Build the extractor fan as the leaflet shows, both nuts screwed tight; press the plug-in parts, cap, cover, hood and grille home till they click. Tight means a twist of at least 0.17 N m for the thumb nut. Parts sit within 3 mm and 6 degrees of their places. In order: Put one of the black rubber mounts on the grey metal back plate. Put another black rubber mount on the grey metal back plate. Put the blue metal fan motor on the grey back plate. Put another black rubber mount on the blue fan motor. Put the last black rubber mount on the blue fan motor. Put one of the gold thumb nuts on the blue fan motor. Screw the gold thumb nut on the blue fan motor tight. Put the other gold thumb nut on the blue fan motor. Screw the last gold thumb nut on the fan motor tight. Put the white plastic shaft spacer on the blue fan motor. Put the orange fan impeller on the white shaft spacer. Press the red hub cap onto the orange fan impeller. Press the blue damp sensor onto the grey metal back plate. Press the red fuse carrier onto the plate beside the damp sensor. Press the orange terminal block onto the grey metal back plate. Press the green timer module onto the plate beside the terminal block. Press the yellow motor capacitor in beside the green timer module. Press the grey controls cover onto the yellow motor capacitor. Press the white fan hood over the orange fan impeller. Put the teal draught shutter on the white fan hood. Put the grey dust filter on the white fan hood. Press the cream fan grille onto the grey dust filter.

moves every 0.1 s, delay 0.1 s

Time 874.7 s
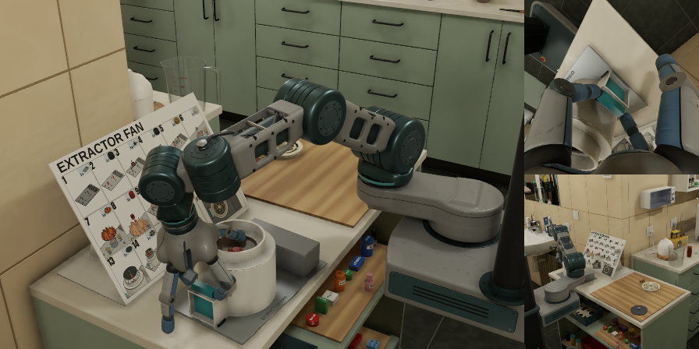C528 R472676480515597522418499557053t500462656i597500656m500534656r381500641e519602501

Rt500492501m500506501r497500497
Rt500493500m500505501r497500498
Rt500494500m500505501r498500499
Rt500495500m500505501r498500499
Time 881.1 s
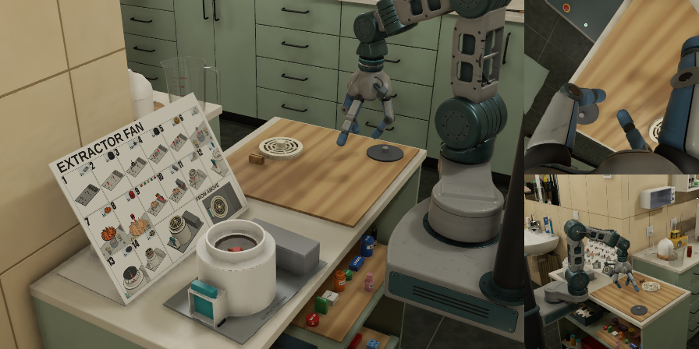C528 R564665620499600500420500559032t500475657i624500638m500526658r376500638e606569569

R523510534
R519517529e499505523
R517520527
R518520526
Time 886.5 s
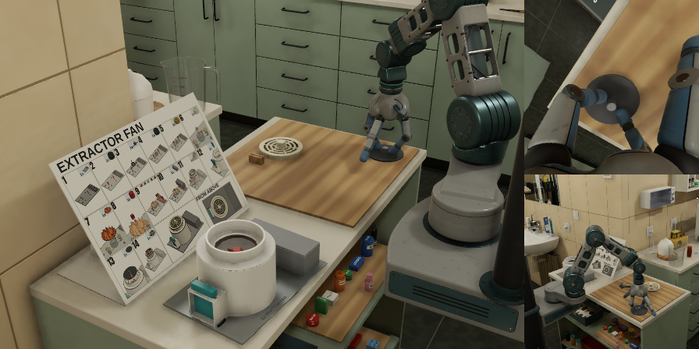C528 R581689644500600500420500560028t500476658i624500638m500523658r376500638e602577594

hold
Rt500505500m500495500
hold
Rt500505500m500495500
Rt500506500m500495500
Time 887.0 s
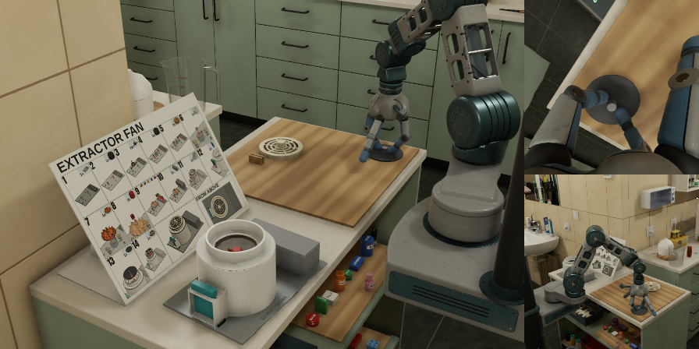C528 R581689645500600500420500560021t500480658i624500638m500520658r376500638e602577594

Rt500505500m500495500
Rt500506500m500499500
Rt500502499m500497498
Rt500504497i498500502m500492496r502500502
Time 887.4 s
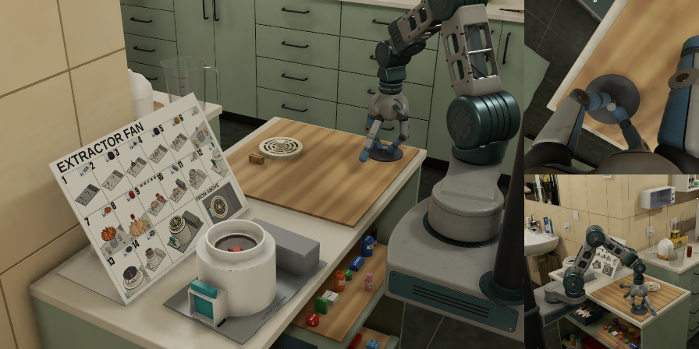C528 R581689645500600500420500560013t500486658i624500638m500517658r376500638e602577594

R500501500t500506496i494500505m500486493r506500505
Ri493500506m500488494r507500506
Ri493500506r507500506
Ri493500505r507500505
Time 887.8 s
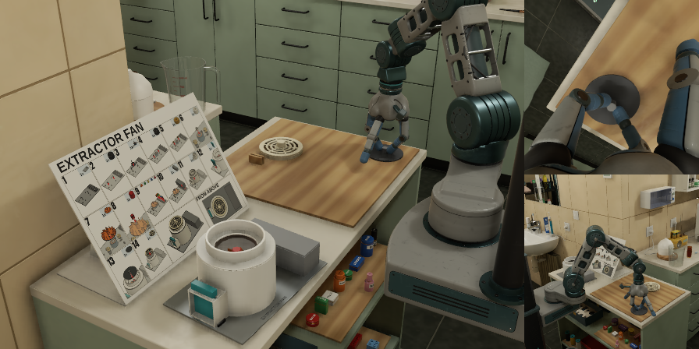C528 R581689644500600500420500560011t500486657i619500643m500516657r381500643e602577594

Ri493500505r507500505
Ri493500505r507500505
Ri493500505r507500505
Ri493500505r507500505
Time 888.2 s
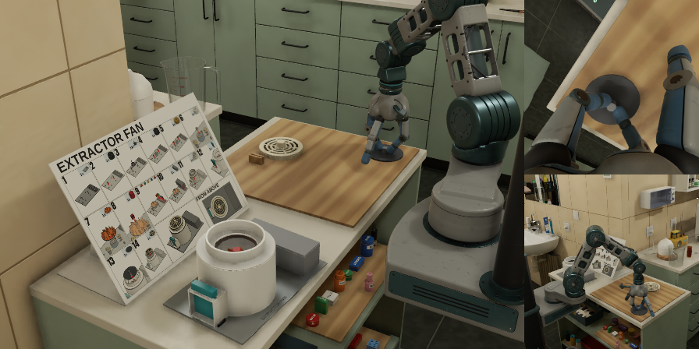C528 R581689644500600500420500560011t500486657i611500649m500516657r390500649e602577594

hold
Ri498500501r502500501
Ri501500499r498500498
R500499500
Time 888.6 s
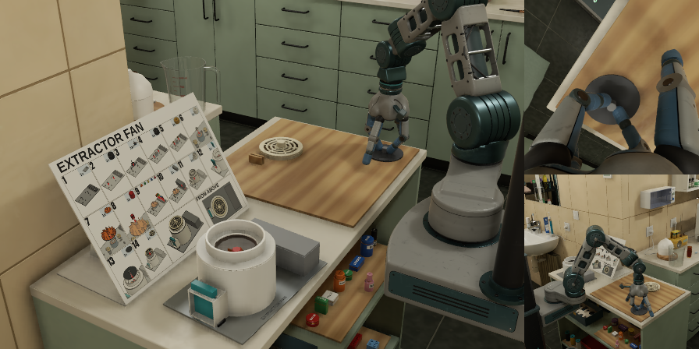C528 R581689645500600500420500560011t500486657i605500653m500516657r395500653e602577594

R500497500i498500501r502500501
R500496500i496500502r506500503
R500495500
R500494500
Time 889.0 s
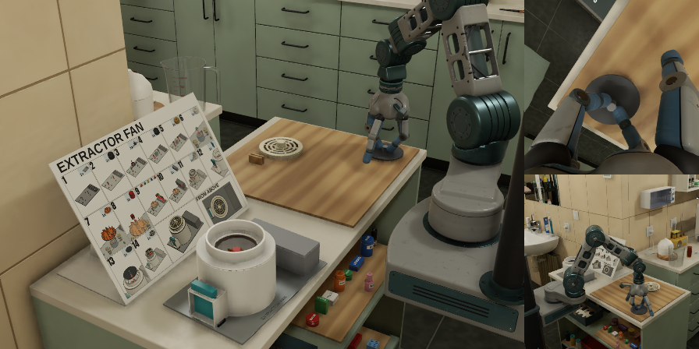C528 R581688644500600500420500560011t500486657i604500653m500516657r397500653e602577593

R500492500i497500501r504500502
R500491500
R500491500i496500502r503500501
R500493500
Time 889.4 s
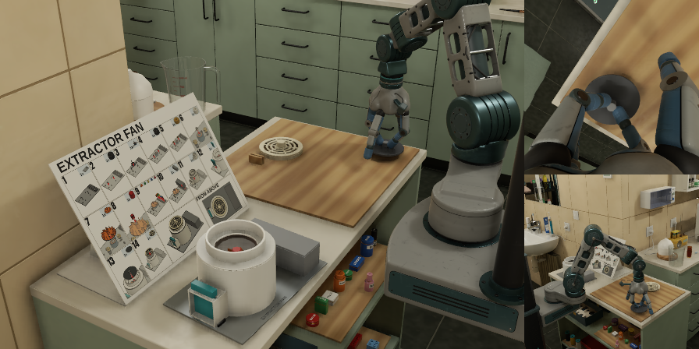C528 R581685645500600500420499560011t500486657i600500655m500516657r401500655e603576592

R500496500
hold
hold
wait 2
R492491490
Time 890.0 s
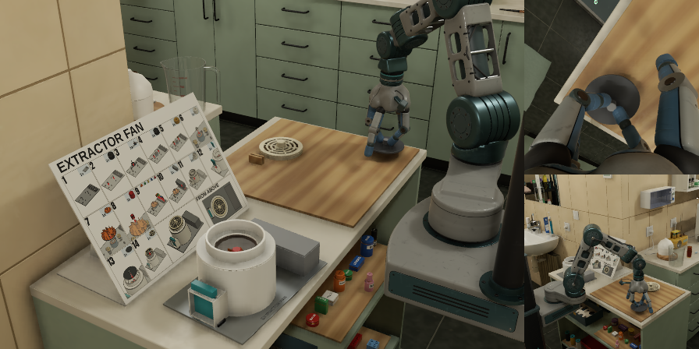C528 R581683645500600500420500560011t500486657i598500656m500516657r403500655e603575591

R484482480
R481478475500500499500
R482479476
R482479476
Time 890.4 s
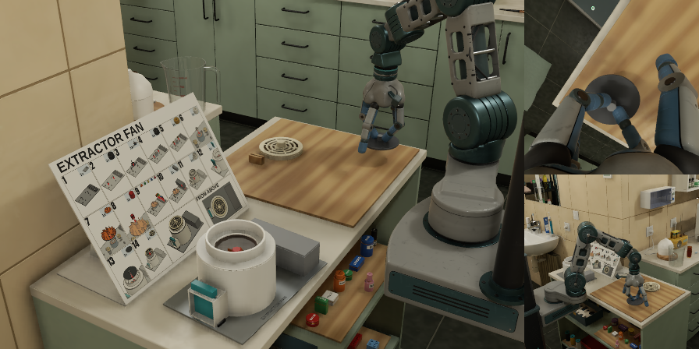C528 R575676636500600501420500560011t500486657i598500656m500516657r403500655e603572584

R481479474
R478484470
R476490467
R476492465
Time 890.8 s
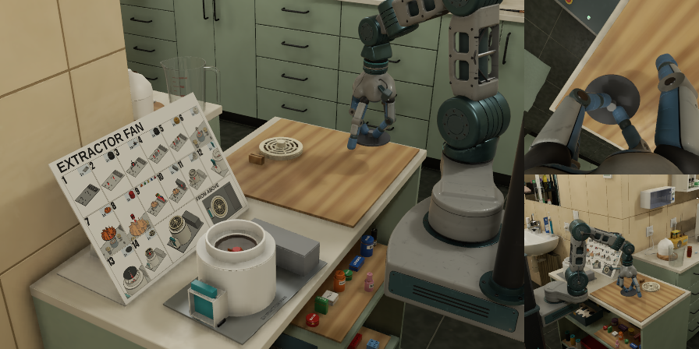C528 R566668625501600501420500560011t500486657i598500656m500516657r403500655e604569574

R476493464
R476493464
R476493464
R477492465
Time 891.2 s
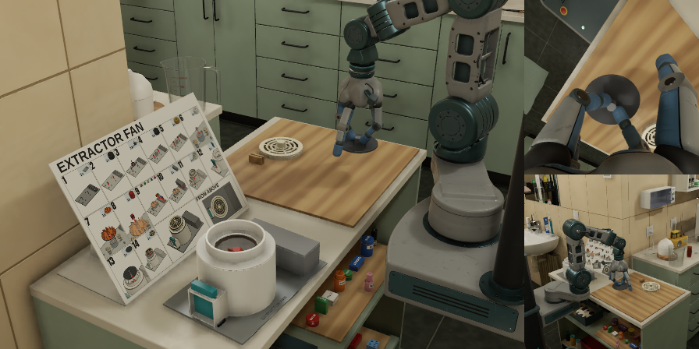C528 R556665609501600501420500560011t500486657i598500656m500516657r403500655e604568567

R477492465e503500496
R477493464
R476493463
R476493463
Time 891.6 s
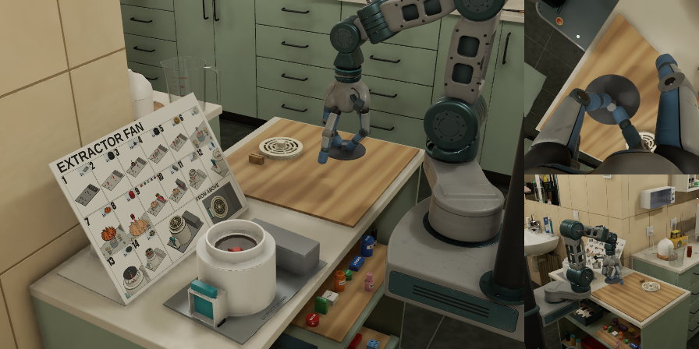C528 R546662594501600501420500560011t500486657i598500656m500516657r403500655e605568564

R476493464
R477492465
R476492465
R477493465
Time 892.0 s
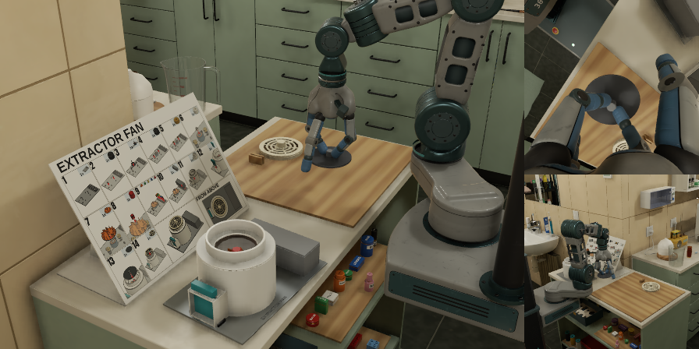C528 R536659578501600501420500560011t500486657i598500656m500515657r403500655e602569564

R477493465
R477493464
R477493463
R476493464
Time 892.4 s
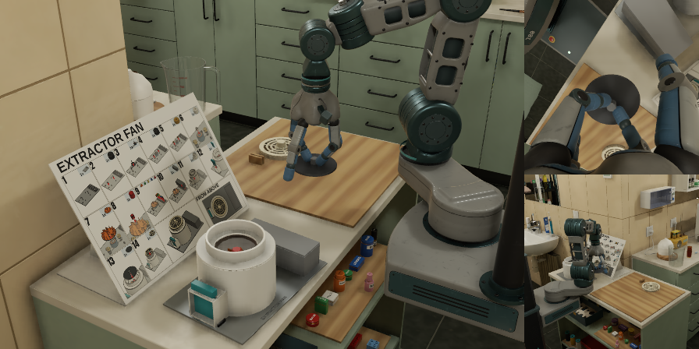C528 R526656562501600501420500560011t500486657i598500656m500515657r403500655e595569564

R475493465
R476493465
R476493464
R476493464
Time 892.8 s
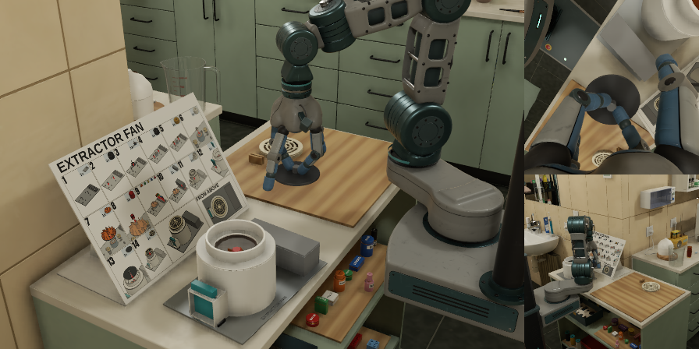C528 R515653547501600501420500560011t500486657i598500656m500515657r403500655e584568562

R476494465
R478496464
R480499464
R481501464
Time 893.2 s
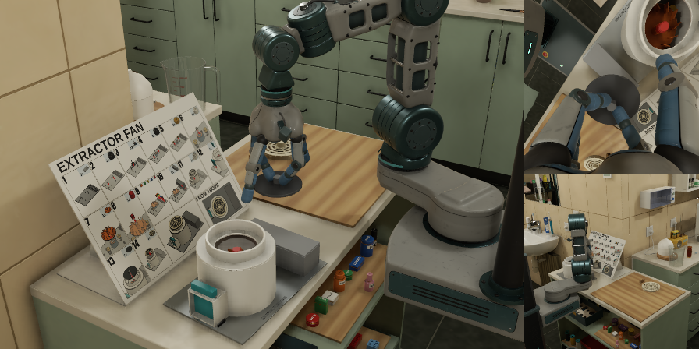C528 R505650531501600501420500560011t500486657i598500656m500515657r403500655e572568557

R480501464
R480501464
R480501463
R480501463
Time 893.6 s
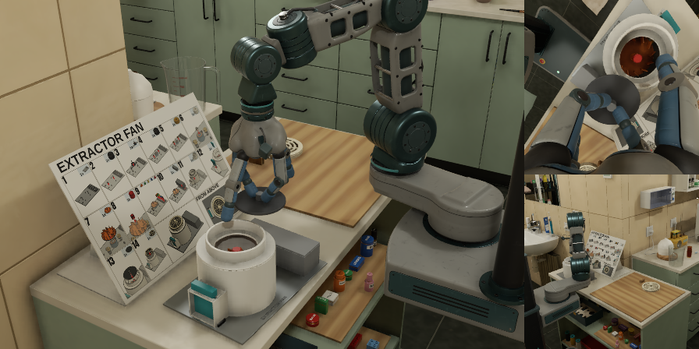C528 R497651516501600501420500560011t500486657i598500656m500515657r403500655e560569549

R480501465e475507480
R484503474
R488505485
R490506489
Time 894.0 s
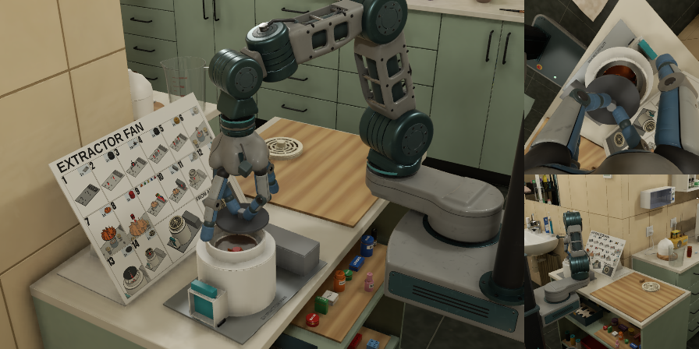C528 R489652503501600501420500560011t500486657i598500656m500515657r403500655e549572540

R492506490
R495504494
hold
hold
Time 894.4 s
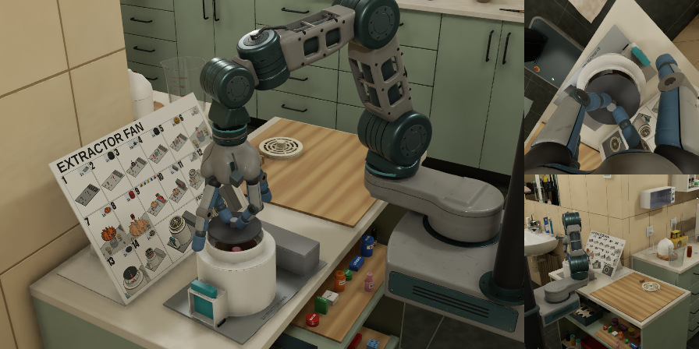C528 R486654499501600500420500560011t500486657i598500656m500515657r403500655e545573537

hold
hold
R501501500
R501503500
R501504499
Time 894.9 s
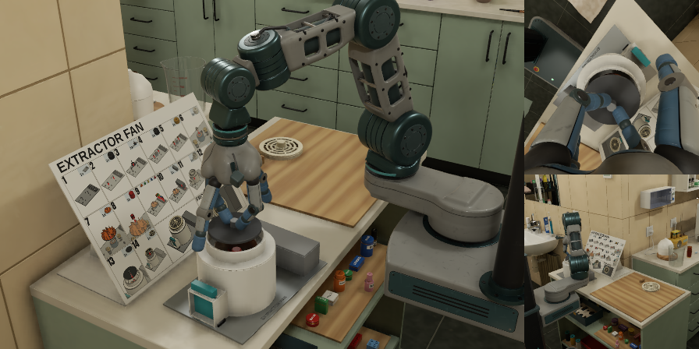C528 R486654499500600500420500560011t500486657i598500656m500515657r403500655e545573537

R500504499
R500503499
R500503500
R501502500
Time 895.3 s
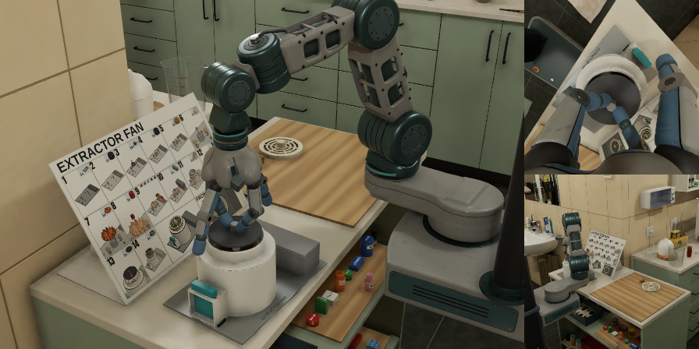C528 R486656499501600500420500560011t500486657i598500656m500515657r403500655e545573536

hold
R500500500
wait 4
R501500500
R501501500
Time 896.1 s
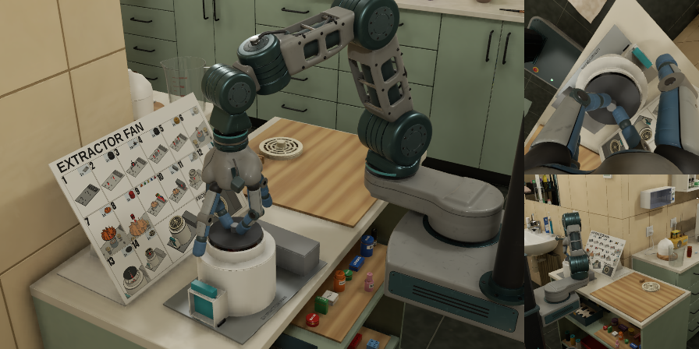C528 R486657499500600500420500560011t500486657i598500656m500515657r403500655e545573536

R501501500
R501501500
R500501500t500507496m500490495
R500502500
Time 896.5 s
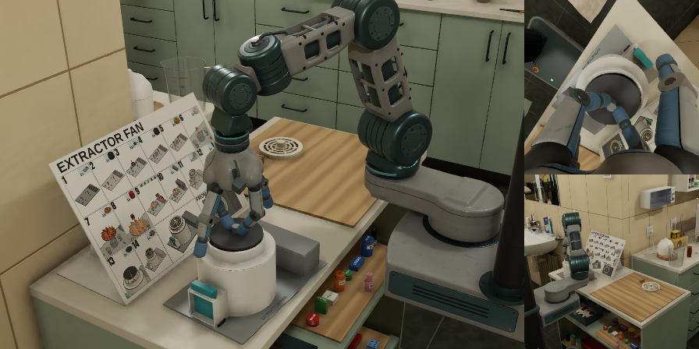C528 R487657499500600500420500560011t500486657i598500656m500515657r403500655e545573536

hold
R500501500
R500501500
R500502500
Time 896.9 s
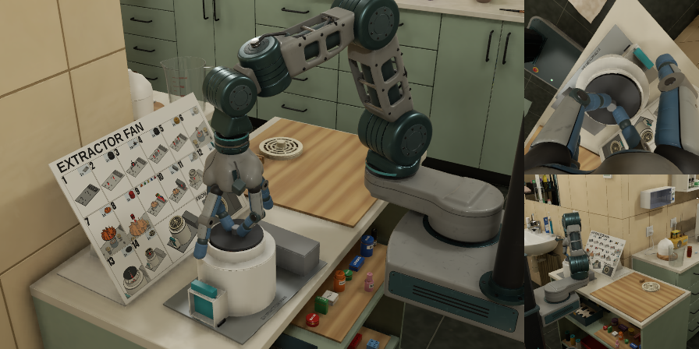C528 R487658499501600500420500560011t500486657i598500656m500515657r403500655e545573536

R500502500
R500502500
R500502500
R500502500
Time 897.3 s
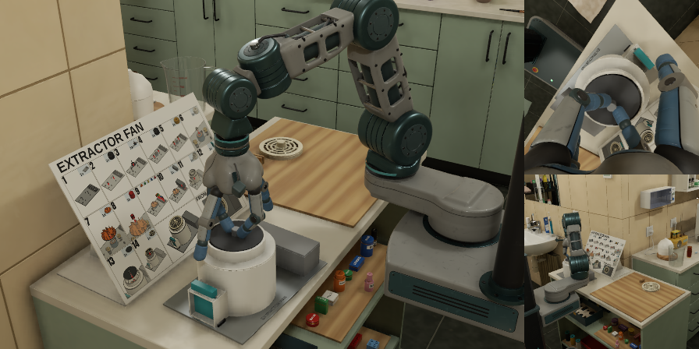C528 R487659499501600500420500560011t500486657i598500656m500515657r403500655e545573536

hold
R500502501
hold
R501502500
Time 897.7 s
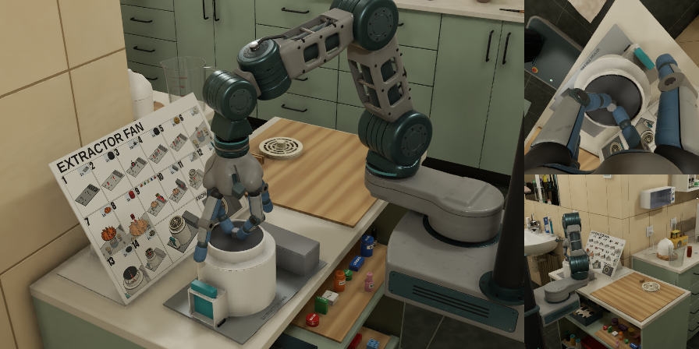C528 R487660499500600500420500560011t500486657i598500656m500515657r403500655e545573536

R501502500
R500502500
hold
R500501500
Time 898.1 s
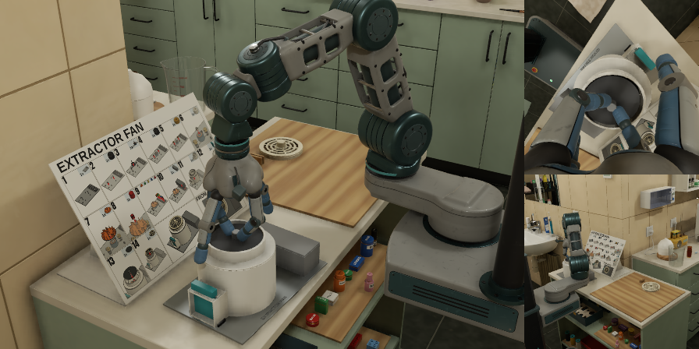C528 R487660499501600500420500560011t500486657i598500656m500516657r403500655e544574536

R500502500
R500502500
R500502500
hold
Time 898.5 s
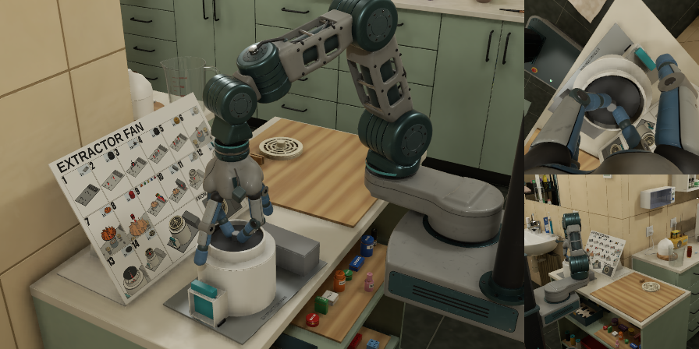C528 R487661499501600500420500560011t500486657i598500656m500516657r403500655e544574536

R500501500
R500501500
R500502500
R500502500
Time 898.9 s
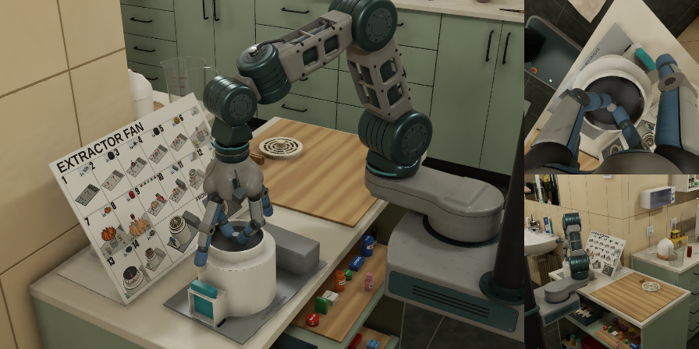C528 R487662499501600500420500560011t500486657i598500656m500516657r403500655e544574536

hold
R500501501
R500502501
R500502500
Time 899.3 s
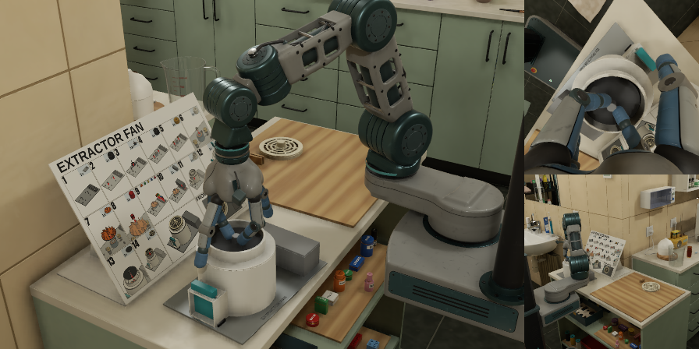C528 R487663499501600500420500560011t500486657i598500656m500515657r403500655e544574536

R501502500
R500502500
R500500500
hold
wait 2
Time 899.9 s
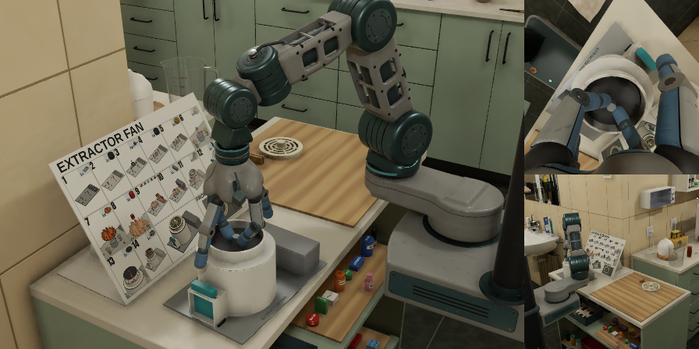C528 R487663499500600500420500560012t500485657i598500656m500516657r403500655e544574536

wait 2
Rt500503499m500495498
Rt500499500m500499500
Rt500498500m500502500
Rt500496500m500504500
Rt500492500i508500496m500509500r492500496
Rt500492500i515500491m500510500r486500492
Rt500493500i515500491m500509500r481500488
Ri514500490m500507500r483500489
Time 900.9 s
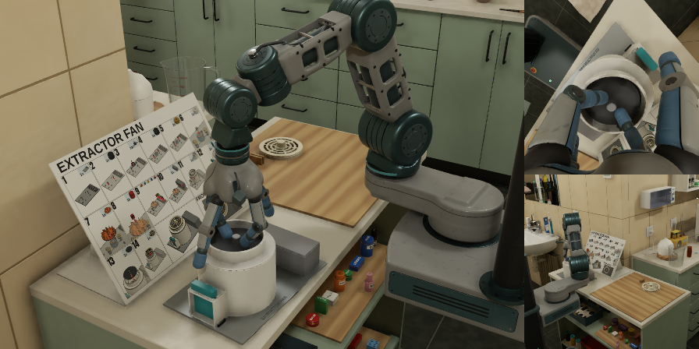C528 R487663499500600500420500560026t500478657i604500653m500522657r396500652e544574536

Ri513500490m500504501r487500491
Ri511500491m500499500r492500493
Rt500504499i503500497m500493498r499500499
Rt500507498i494500505m500489496r504500503
